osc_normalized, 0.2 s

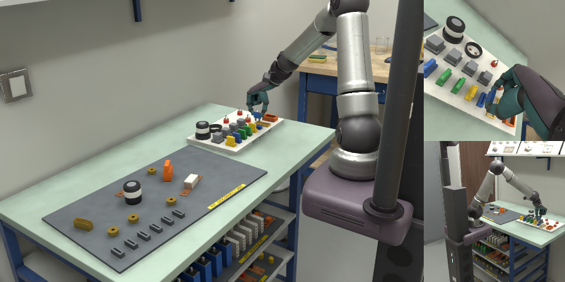R 519 -245 83, 0 0 -100, 100 0 0, 14, tips 15 26 124, 16 65 125, 6 45 63, -10 43 56, -22 42 50. Base. Camera -256 1037 654, 56 -72 -41, -80 -60 -4

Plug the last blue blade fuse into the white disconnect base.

[-0.001, 0.007, -0.073, 0.000, 0.000, 0.000, 1.00, 0.000, 0.000, 0.000, 0.000, 0.000, 0.000, 0.000, 0.000, 0.000, 0.000, 0.000, 0.000, 0.000, 0.000, 0.000, 0.000, 0.000, 0.000]
